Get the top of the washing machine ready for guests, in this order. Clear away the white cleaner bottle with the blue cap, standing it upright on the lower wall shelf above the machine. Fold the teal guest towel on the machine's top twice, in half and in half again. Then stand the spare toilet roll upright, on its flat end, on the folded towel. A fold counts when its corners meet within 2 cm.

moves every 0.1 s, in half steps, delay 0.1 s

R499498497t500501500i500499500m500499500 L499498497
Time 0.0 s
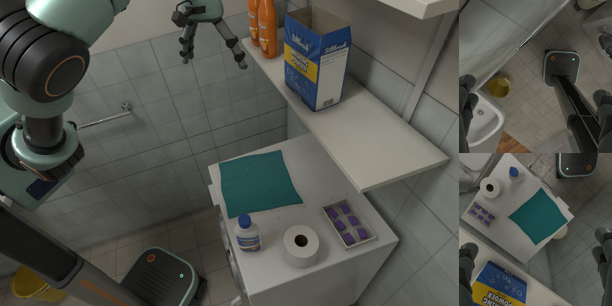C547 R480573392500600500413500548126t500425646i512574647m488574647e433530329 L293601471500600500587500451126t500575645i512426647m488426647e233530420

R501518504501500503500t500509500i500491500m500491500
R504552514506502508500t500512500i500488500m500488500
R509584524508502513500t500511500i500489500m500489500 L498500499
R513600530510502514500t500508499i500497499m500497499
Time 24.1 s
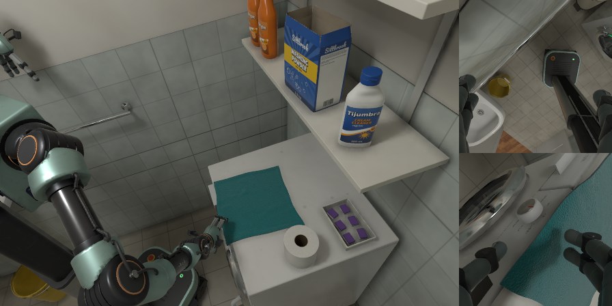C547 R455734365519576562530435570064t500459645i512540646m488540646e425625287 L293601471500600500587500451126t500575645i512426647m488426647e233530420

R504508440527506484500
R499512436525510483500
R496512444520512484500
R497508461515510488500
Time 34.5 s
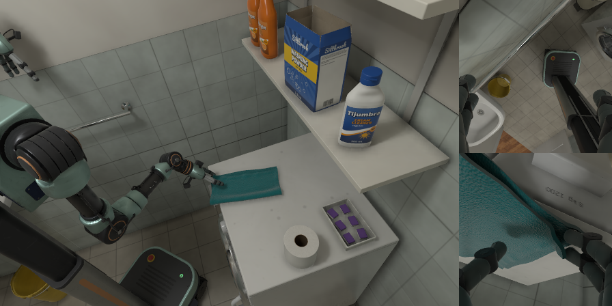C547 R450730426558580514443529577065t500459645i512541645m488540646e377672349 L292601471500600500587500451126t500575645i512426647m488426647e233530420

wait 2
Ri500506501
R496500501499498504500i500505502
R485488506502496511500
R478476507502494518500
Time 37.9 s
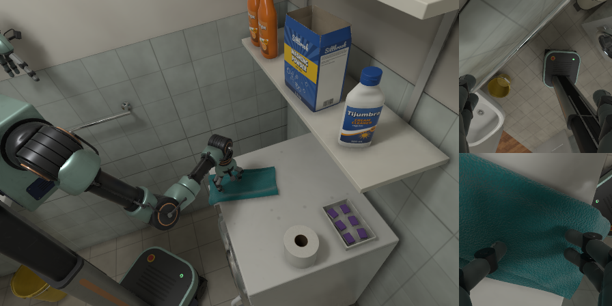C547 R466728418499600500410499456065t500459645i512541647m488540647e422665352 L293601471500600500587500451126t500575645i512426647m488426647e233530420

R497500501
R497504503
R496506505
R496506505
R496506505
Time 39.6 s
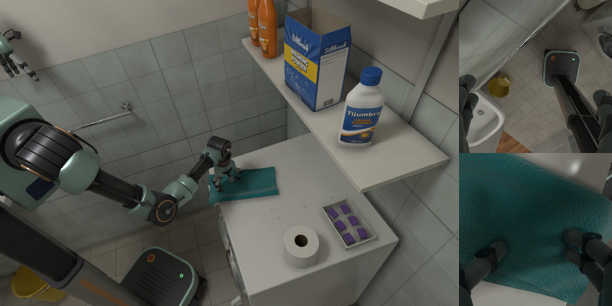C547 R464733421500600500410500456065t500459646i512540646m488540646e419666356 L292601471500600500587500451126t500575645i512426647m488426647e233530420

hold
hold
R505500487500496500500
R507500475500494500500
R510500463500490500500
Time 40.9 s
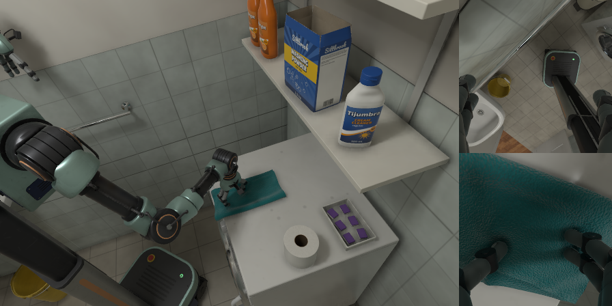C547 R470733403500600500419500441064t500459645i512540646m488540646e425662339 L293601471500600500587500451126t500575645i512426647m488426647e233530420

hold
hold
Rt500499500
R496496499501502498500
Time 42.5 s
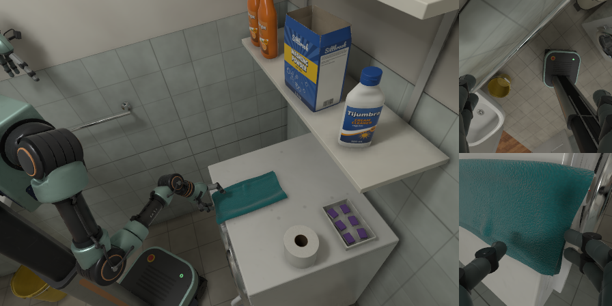C547 R450729399557579523431561462064t500459646i512540646m488540647e382666316 L292601471500600500587500451126t500575645i512426647m488426647e233530420

R480522497519502470500
R481522500518500472500
R483522500517496476500
R485520501515494480500
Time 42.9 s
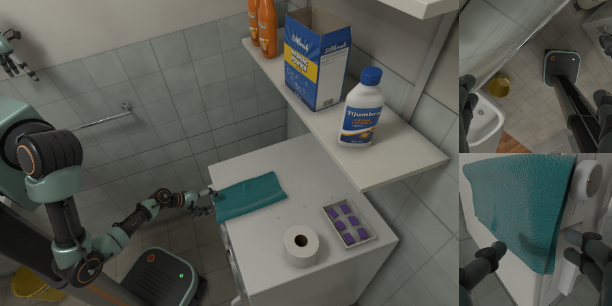C547 R446733399571563532444578471064t500459646i512540646m488540647e370664317 L292601471500600500587500451126t500575645i512426647m488426647e233530420

R489518502513492481500
R491516501512492483500
R491514501510492484500
R491512501509490486500
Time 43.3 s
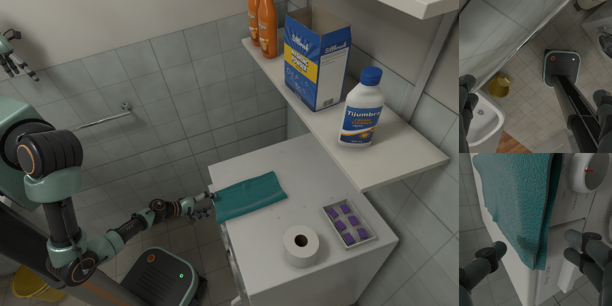C547 R444736400576552540455586475064t500459646i512540646m488540647e368664318 L292601471500600500587500451126t500575645i512426647m488426647e233530420

R492510504508490488500
R493510502508490490500
R493508502507490492500
R495508502504492493500
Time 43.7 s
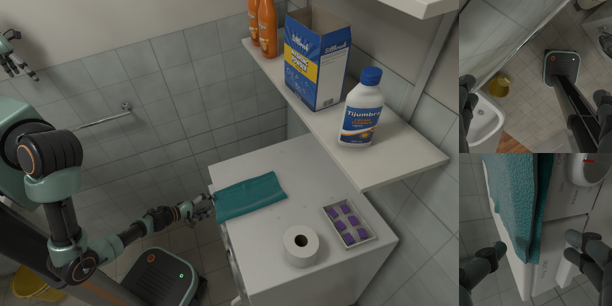C547 R442739401576542549465591477064t500459646i512540646m488540647e368664318 L292601471500600500587500451126t500575645i512426647m488426647e233530420

R497504501
hold
hold
hold
R516496510500504500500t500505500i500495500m500495500
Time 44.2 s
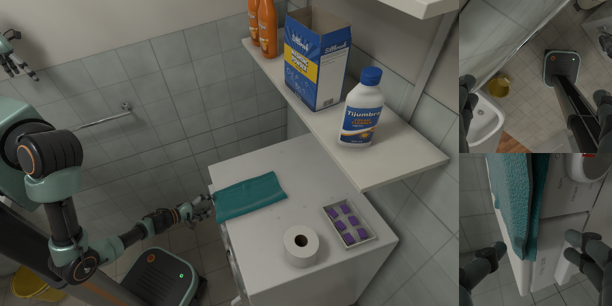C547 R442739401576540551466591477064t500459646i512540646m488540647e368664319 L292601471500600500587500451126t500575645i512426647m488426647e233530420

R529496520499508502500
R535494527502508501500t500505500i500495500m500495500
R530496523500504500500t500505500i500495500m500495500
R520498515t500505500i500495500m500495500
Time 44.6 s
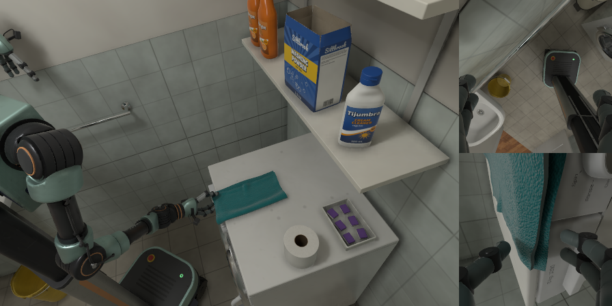C547 R448738406578540547465591479054t500464646i512534646m488535647e372667323 L292601471500600500587500451126t500575645i512426647m488426647e233530420

R510498508t500505500i500495500m500495500
R504494501t500506500m500495500
R503490499t500506500i500495501m500495500
R501490498t500506500i500495500m500495500
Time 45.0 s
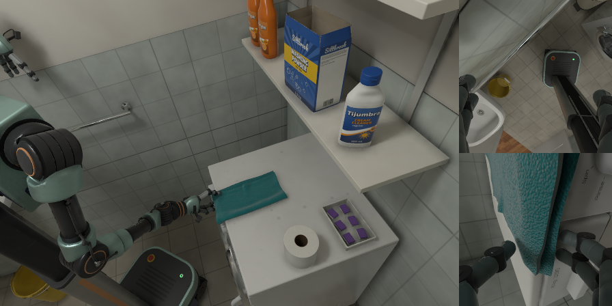C547 R449738407578541547465591479043t500471646i512533647m488529647e372667323 L292601471500600500587500451126t500575645i512426647m488426647e233530420

R501490498t500506500i500495500m500495500
R498490499t500506500i500494500m500495500
R499490497t500506500m500495500
R499492497t500506500i500494500m500495500
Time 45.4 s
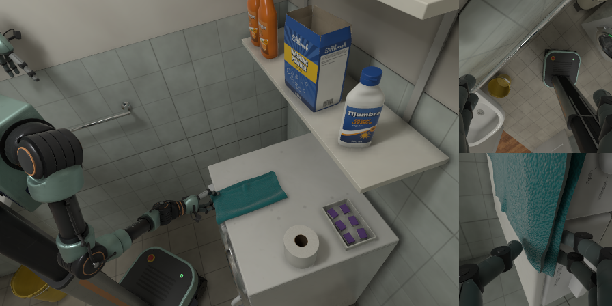C547 R448736407578541547465591479033t500477646i512531647m488524647e371667322 L292601471500600500587500451126t500575645i512426647m488426647e233530420

R497492497t500506500i500493499m500495500
R497492497t500506500i500493499m500495500
R497494497t500506500i500494500m500495500
R497494497t500506500i500495500m500495500
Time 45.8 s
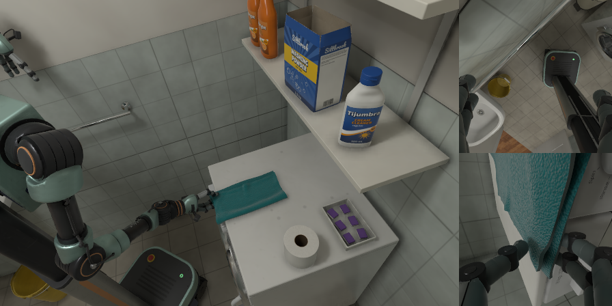C547 R448735406578541547465591479018t500485646i512523647m488517647e370666321 L292601471500600500587500451126t500575645i512426647m488426647e233530420

R497494497t500506500i500495500m500495500
R499494497t500506500i500494500m500495500
R499494497t500506500i500495500m500495500
Rt500506500i500495500m500495500
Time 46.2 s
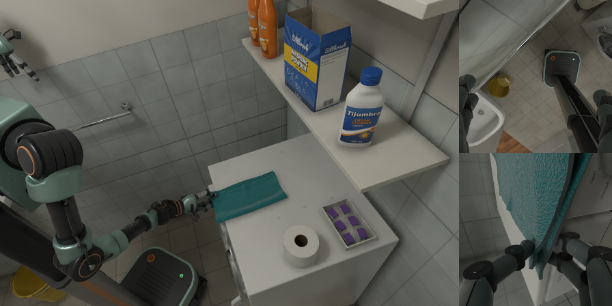C547 R447734406578541547465591479005t500492646i512517647m488512647e370666321 L292601471500600500587500451126t500575645i512426647m488426647e233530420

R499496497t500506500i500494500m500494500
Rt500506499i500494500m500493499
Rt500503499i500494500m500492499
Rt500503498i500493499m500496498
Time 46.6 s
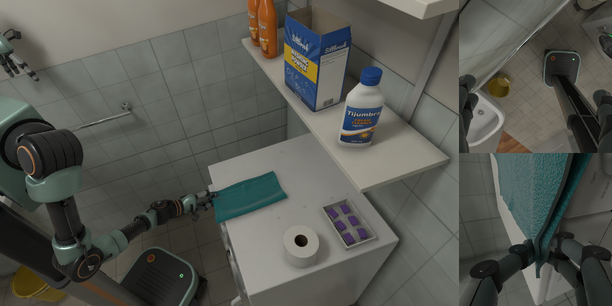C547 R447733406578541547465591479002t500494647i512513648m488511648e369665320 L292601471500600500587500451126t500575645i512426647m488426647e233530420

Ri500492499
Ri500492499
Ri500492499
Rt500510495i500492496m500492497
Rt500521489i500485492m500485493
R501498496t500529482i500478488m500478489
R504494493499500504500t500530482i500477488m500477489
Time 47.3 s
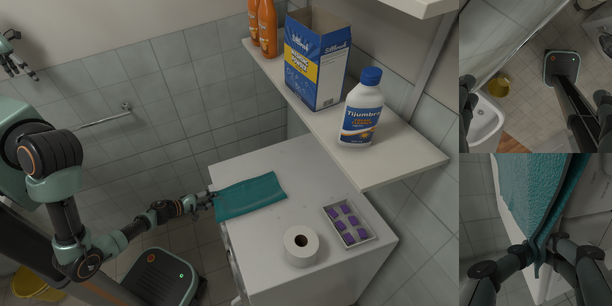C547 R447733406578541547465591479000t500493647i512510648m488510647e369665320 L292601471500600500587500451126t500575645i512426647m488426647e233530420

R510488489497500508500t500529482m500478489
R514482484497500509500
R520480479494500511500
R525476477494498511500
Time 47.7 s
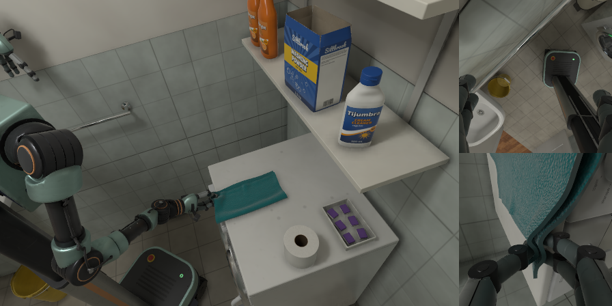C547 R449731403576546546460589477000t500494646i512509647m488509647e372664315 L292601471500600500587500451126t500575645i512426647m488426647e233530420

R529474476494498511500
R534474476492498512500
R538476477491498514500
R538478481490496516500
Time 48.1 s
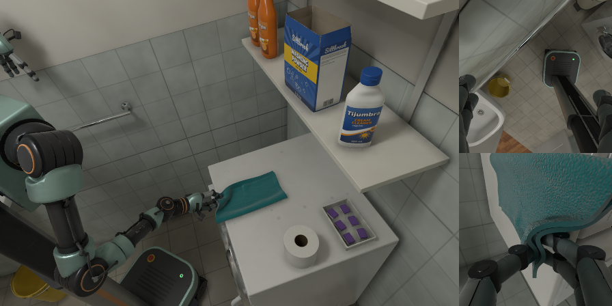C547 R455726399571555545453584472000t500494646i512509647m488509647e383661307 L292601471500600500587500451126t500575645i512426647m488426647e233530420

R541480485488496517500
R546482488485496518500
R549484492485496518500
R553484495482498521500
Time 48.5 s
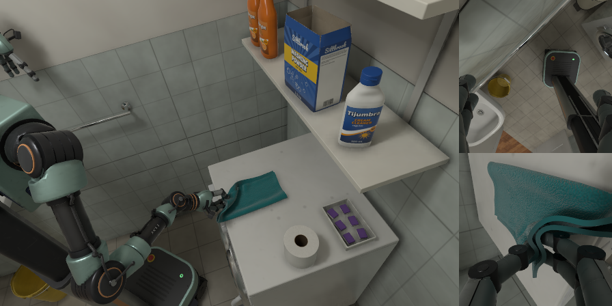C547 R463723396563565542446576464000t500494646i512509648m488509647e397657303 L292601471500600500587500451126t500575645i512426647m488426647e233530420

R554486497481498523500
R556486502481500523500
R561486506483502526500
R565488514486506529500
